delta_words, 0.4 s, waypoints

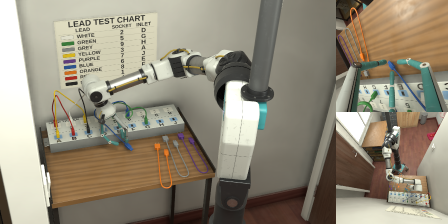R -156 1229 1614, 38 92 2, -77 30 56, 36, tips 0 -25 199, 21 12 199, -21 12 199. Base. Camera 2116, 2 56 83, 100 -3 0

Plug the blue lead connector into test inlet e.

R right 8 down 6 away 7 tipnear 1 ccw 1 close 2t500502500i499500500m501499500 B500500500
